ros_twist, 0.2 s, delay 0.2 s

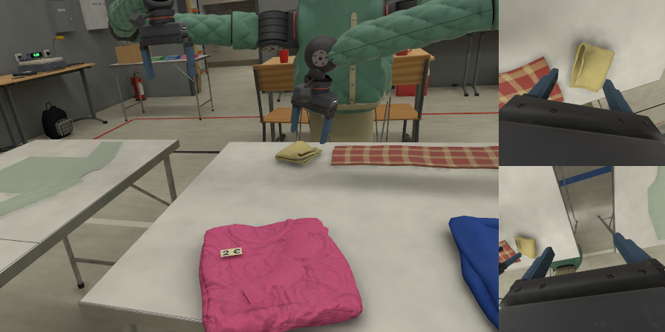R 617 -410 986, 0 0 -100, 0 -100 0, 110. L 557 -63 800, -10 -19 -98, -43 -88 22, 84. Camera 1481 53 1100, -88 -28 -38, -26 96 -9

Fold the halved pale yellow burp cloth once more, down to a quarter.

right_twist: {linear: {x: 0.002, y: 0.002, z: -0.001}, angular: {x: 0.00, y: 0.00, z: 0.00}}
right_gripper: {position: 0.110}
left_twist: {linear: {x: -0.046, y: -0.056, z: -0.008}, angular: {x: 0.33, y: -0.20, z: 0.00}}
left_gripper: {position: 0.109}
